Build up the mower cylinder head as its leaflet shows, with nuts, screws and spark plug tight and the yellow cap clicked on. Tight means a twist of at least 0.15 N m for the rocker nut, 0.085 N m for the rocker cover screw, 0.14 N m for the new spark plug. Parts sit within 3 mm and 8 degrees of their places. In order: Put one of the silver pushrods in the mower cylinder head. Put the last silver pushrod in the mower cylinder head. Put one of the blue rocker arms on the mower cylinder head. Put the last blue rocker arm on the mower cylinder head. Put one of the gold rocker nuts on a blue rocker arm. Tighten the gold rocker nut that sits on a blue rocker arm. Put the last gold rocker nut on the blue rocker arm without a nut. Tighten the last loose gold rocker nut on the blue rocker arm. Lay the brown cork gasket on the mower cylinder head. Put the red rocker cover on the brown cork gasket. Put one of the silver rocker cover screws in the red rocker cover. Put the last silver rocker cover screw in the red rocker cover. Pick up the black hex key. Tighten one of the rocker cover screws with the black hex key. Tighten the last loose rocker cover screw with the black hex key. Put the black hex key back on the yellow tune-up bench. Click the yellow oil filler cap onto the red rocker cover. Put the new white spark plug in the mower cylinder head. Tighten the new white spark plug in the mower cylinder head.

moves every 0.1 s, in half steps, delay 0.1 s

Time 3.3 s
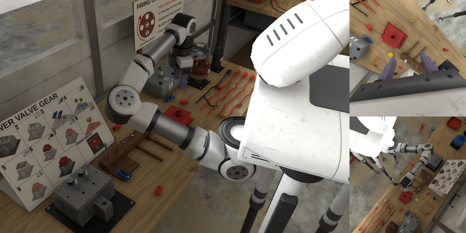C540 R511672494500600500542501409050e471638416

R429528451500430500500
R427530453500430500500
R427530455500430500500
R427528455498430500500
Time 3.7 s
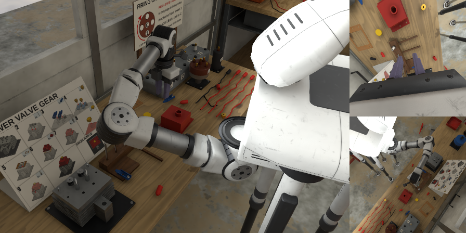C540 R495678483500600500583500444026e471639398

R429526455500432500500e504512436
R429526453500432500500e504518438
R429526453500430500500e510510440
R429528453500430502500e513504445
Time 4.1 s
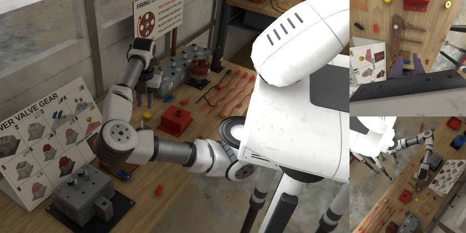C540 R479684473500600500600500493026e472641385

R431528454500430502500
R431530452500430500500
R429532451500430500500
R427532453500432500500
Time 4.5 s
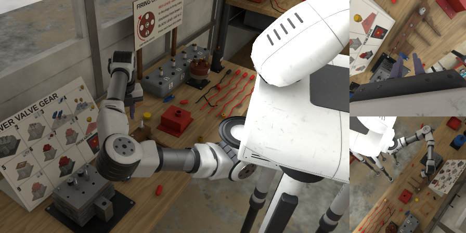C540 R464691463500600500589500545026e476642374

R427532457500434500500
R436538460498440500500
R450544467500452500500
R469540480500470502500
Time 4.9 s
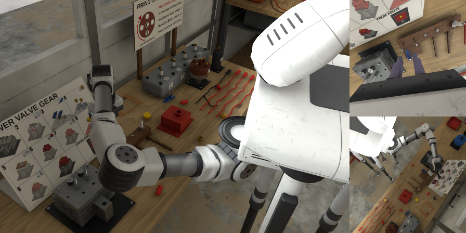C540 R451699454501600500561500579026e478644368

R488530493500486502500
R498516500
hold
hold
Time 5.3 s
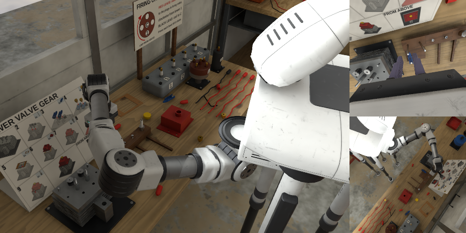C540 R449703454500600500556500583026e477645368

hold
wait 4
R500516502
R500534504
R500542502
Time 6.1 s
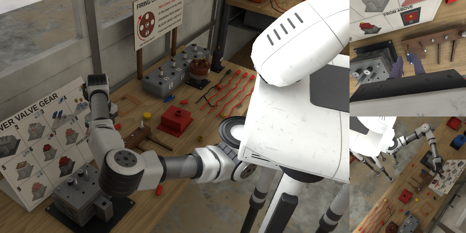C540 R449705454500600500556500583026e477646368

R500540500
R500524500
hold
hold
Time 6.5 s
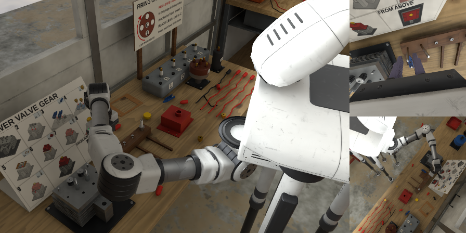C540 R449712454500600500556500583026e476649368

R500500500500500500474
hold
hold
hold
hold
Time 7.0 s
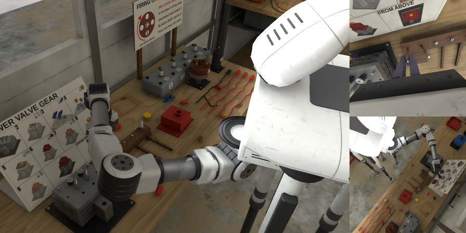C540 R449712454500600500556500583005e476649368

hold
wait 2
R500486500
R500468498
R500444496
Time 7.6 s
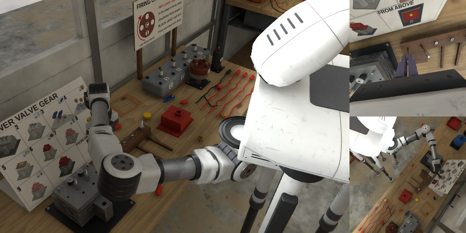C540 R449710454500600500556500583005e477647368

R503426488
R509418458
R517420427
R522428403
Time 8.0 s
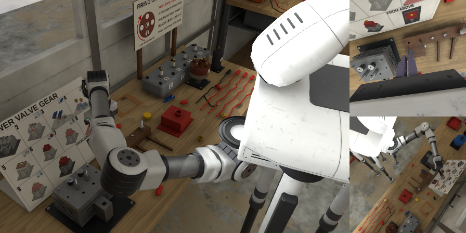C540 R450694448499600500556500583005e483640361

R521436391
R511442382e567500422
R495448381e562506432
R467460388
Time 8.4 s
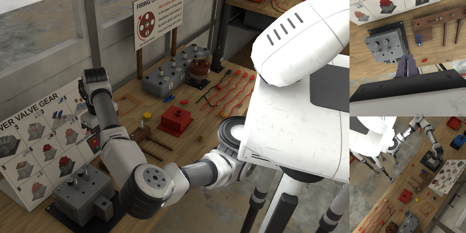C540 R453680424499600500556500583005e498639344

R444476398
R441500418
R450522439498500500500
R470532466
